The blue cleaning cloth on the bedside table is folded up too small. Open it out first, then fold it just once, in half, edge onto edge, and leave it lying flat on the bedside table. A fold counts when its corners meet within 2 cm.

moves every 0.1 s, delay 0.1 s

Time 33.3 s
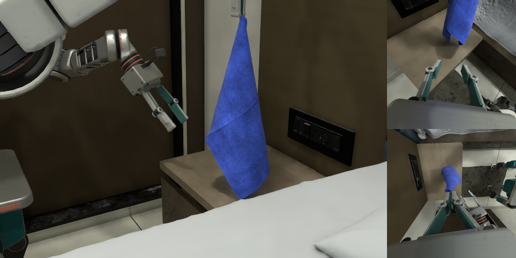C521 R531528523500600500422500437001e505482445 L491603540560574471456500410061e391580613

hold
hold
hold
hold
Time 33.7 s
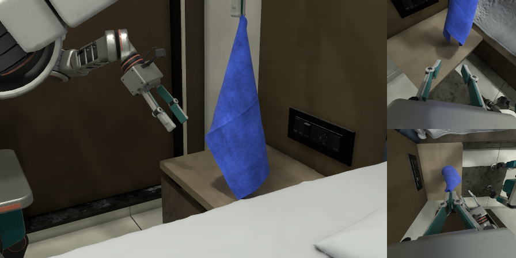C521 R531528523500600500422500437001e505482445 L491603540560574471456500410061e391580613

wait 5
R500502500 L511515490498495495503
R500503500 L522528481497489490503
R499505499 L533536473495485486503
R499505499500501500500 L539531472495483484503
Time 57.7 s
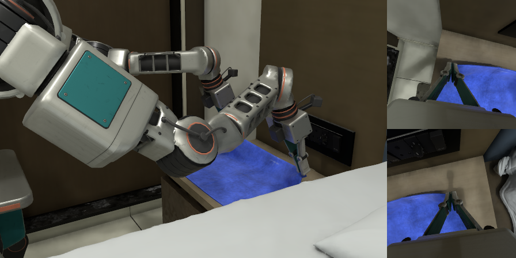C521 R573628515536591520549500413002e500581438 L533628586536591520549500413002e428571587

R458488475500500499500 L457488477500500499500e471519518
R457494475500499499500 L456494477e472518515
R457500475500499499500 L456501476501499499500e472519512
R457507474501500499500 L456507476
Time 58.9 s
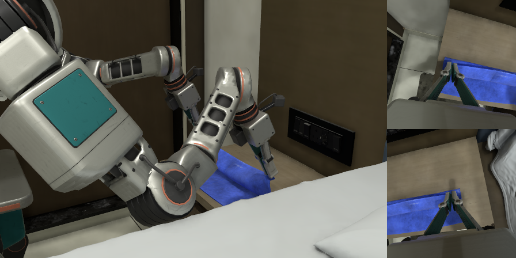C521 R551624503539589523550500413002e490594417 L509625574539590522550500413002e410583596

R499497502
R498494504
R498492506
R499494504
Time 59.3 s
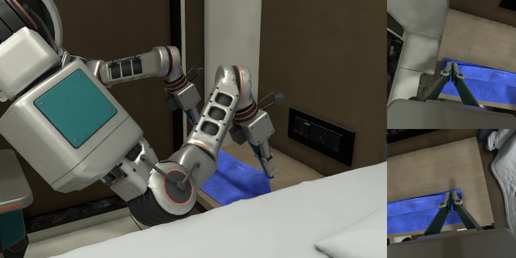C521 R551623503539589523550500413002e490594417 L509625573539589522550500413002e410584596

hold
hold
hold
hold
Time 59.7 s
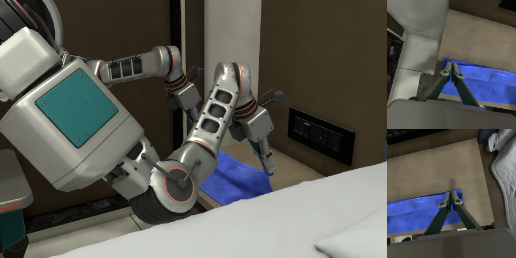C521 R550622504539589523550500413002e490594419 L510625573539589522550500413002e410584596

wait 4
L500501500
R500501500 L500502500
R499502500e498497499 L499503499e499497499
Re497493498 Le497493498
R499502499e495489497 Le496488497
Re494485496 L499502500e495485496
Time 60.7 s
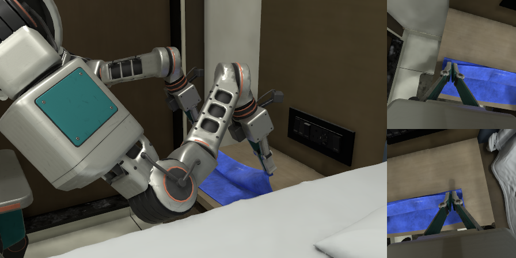C521 R550622504539589523550500413002e490593418 L509625573539589522550500413002e410583596

R499504499e493482496 Le494481495
Re492477496 Le493477494
Re491474496 L499502499e493474492
Re490471497 Le493471490
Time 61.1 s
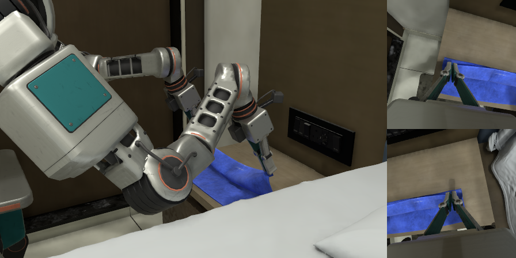C521 R550622504539589523550500413002e488587417 L509626573539589523550500413002e408577594

Re489470498 Le493470488
Re489468499 L499501500e493469487
Re489468500 Le494469486
R499500499e490469502 L499500500e495470485
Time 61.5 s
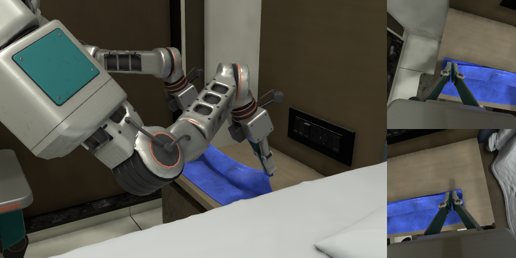C521 R550622504539589523550500413002e485576416 L510626573539589523550500413002e406566590

R499500500e490472503 Le496472486
R500499500e492475503 L499499500e497475487
R500499500e493479503 L500499500e498479488
R501498500e495483503 L501498500e499484490
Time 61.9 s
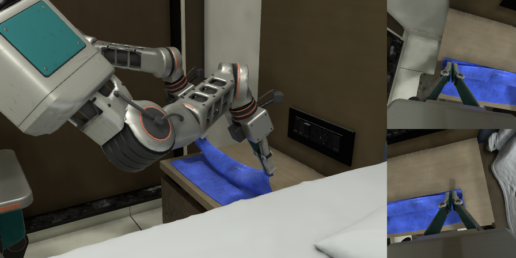C521 R550622504539589523550500413002e481566417 L509625573539589523550500413002e405556585

R501497500e496489502 Le499489494
R500498501e498494501
hold
hold
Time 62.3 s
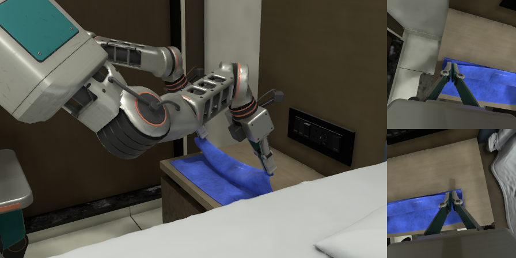C521 R550622504539589523550500413002e480562418 L509625573539590522550500413002e404552582

hold
R501498500
hold
hold
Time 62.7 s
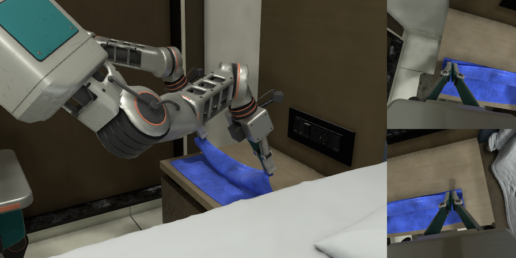C521 R550622504539589523550500413002e480562418 L509625573539589522550500413002e404552582

R491501491 L489500494
R481503483 L479501488
R474509478 L471506483
R474514478 L471509484
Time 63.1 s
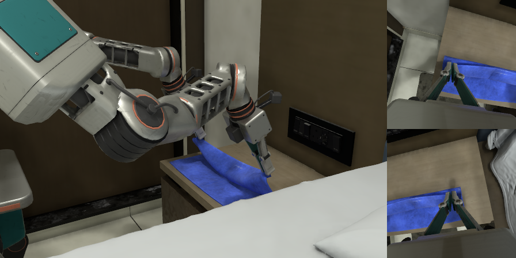C521 R548622502539589523550500413002e478563415 L506625571539589522550500413002e402553583

R475522481 L473516484
R478526484 L476521487
R482528489500499499500 L482523489
R487528492 L487524493
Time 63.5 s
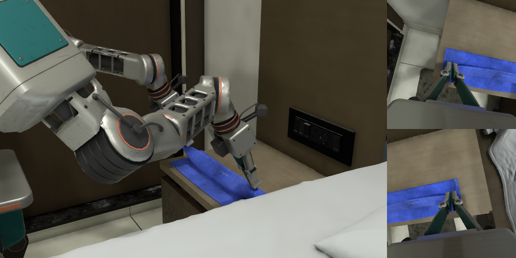C521 R540628496539589523550500413002e473568406 L498629567539589522550500413002e395558585

R491524495 L492521496500499499500e495506497
R496519497 L495517498
R498512499 L498510499
L499505499
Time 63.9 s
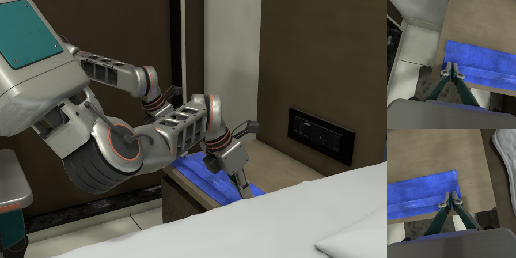C521 R536637493540589523551500414002e470570404 L494637564539589523550500414002e393561584

hold
hold
hold
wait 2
R506482503 L506482503
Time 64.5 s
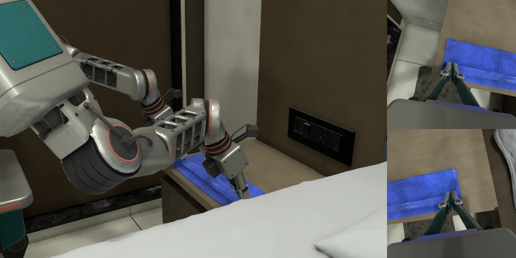C521 R535639493540589523551500414002e469570404 L493639564539589523550500414002e393561583

R512466507e513490505 L513466507
R522456513e520485512 L524456513
R529460517 L530460516
R536470521 L537470520500500501500
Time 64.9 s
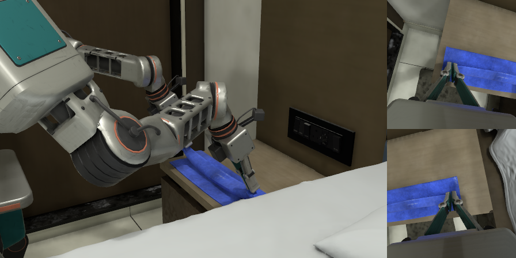C521 R540628496540589523551500414002e473568405 L498628567540589523550499414002e395558585

R542478524 L543478523
R546488526 L547487525
R546497526 L547497525e537475478
R541505523 L542505523e535477474
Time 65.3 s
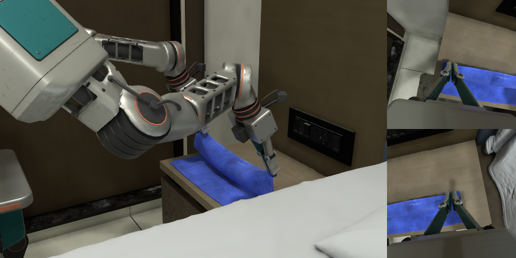C521 R554622504539589523551500414002e480561417 L513621575538590523550500414002e405551582

R535509519 L537509520e533478469
R529510516 L530510517e530480465
R511507506 L511507507e511494486
R490502495 L490502495e488509512
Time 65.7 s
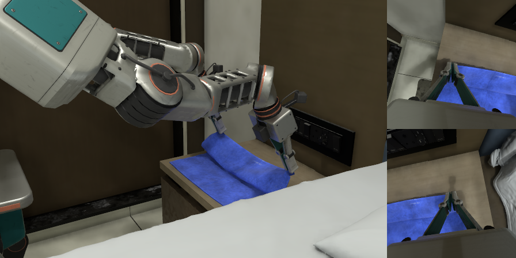C521 R566624510539589523551500414002e485554432 L525624581538590522550500414002e418543571

R473499484 L472499486
R466498480 L465498481
R463501479 L462501479
R462504478 L461504479
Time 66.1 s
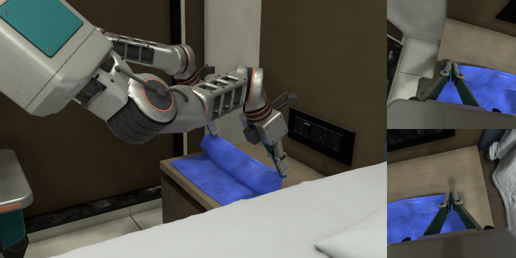C521 R558624506540589523551500414002e482558425 L517624577540589523550500414002e411548577

R462511479e485517465 L462510479
R465517480 L465517480
R470524483 L470524483
R477530487 L477530488e485513500
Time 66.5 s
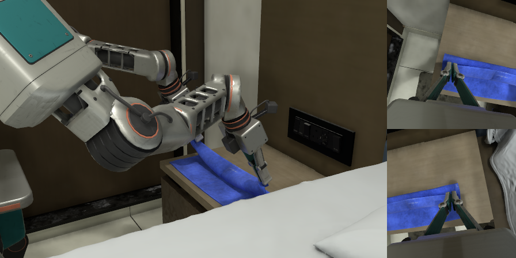C521 R547627499540589523551500414002e477565412 L506627570540589523550500414002e401555583

R485530492 L485530492
R491525496 L492525495
R495517498 L496517497
L498509498
